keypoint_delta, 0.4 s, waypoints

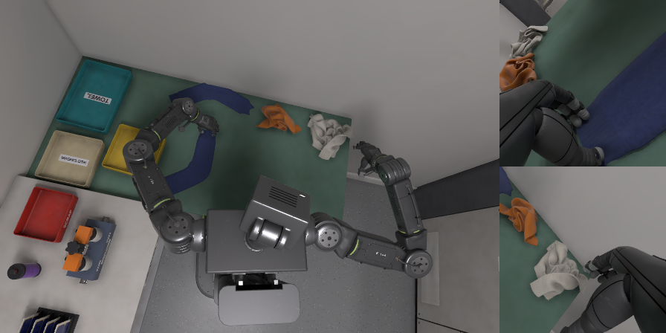R 500 935 338, 0 100 0, -2 0 100, 81, tips 13 -10 103, 18 89 104, 3 89 105, -11 90 102, -24 88 86. L -59 1200 538, 0 100 0, -99 0 16, 36, tips 13 -14 104, 18 -63 105, 4 -63 105, -10 -63 102, -23 -63 91. Base. Camera 1213, 10 95 30, 99 -11 0

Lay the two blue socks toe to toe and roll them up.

R500500500499500500499500500 L500501501511499497486499502t500495500i500508500m500507500r500508500l500509500 B500500500
